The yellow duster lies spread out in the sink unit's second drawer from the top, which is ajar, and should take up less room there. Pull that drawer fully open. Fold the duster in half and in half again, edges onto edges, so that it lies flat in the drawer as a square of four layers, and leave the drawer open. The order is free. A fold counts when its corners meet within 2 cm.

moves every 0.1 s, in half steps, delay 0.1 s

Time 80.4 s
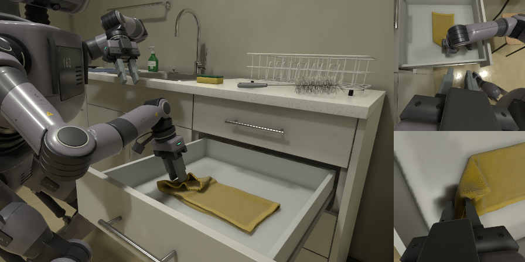C515 R491591428529596502570480432029e443545364 L452521450534582454419501441028e435475548

hold
hold
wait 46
R498486501
R494466505
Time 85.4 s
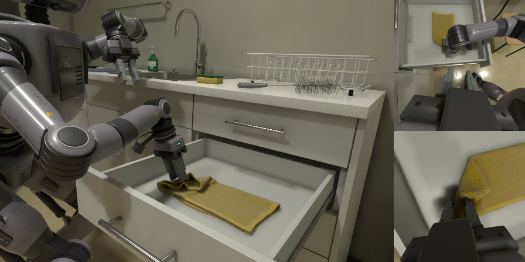C515 R491589428529596502570479432029e444545364 L452521450534582454419501441028e435475548

R498452506499500502500
R505450504498500506500
R515458500497500516500
R524468497497498524500
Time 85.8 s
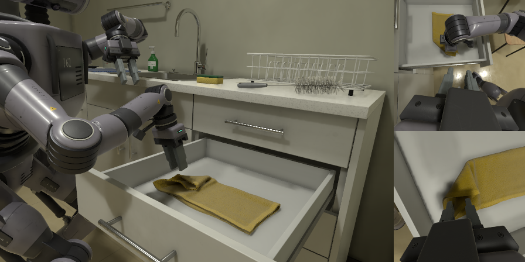C515 R492580429524597501571483432029e447541367 L452521450534582454419501441028e435475548

R526476497499498525500
R521482498498498520500
R513490498499498512500
hold
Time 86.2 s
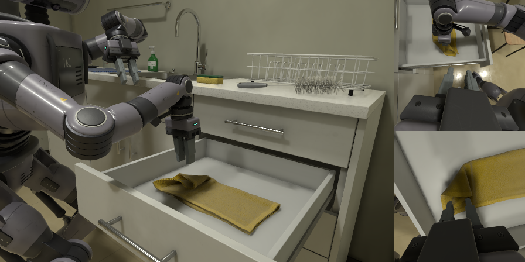C515 R497576428509600500574493433029e452537372 L452521450534582454419501441028e435475548

R500500500
hold
hold
hold
hold
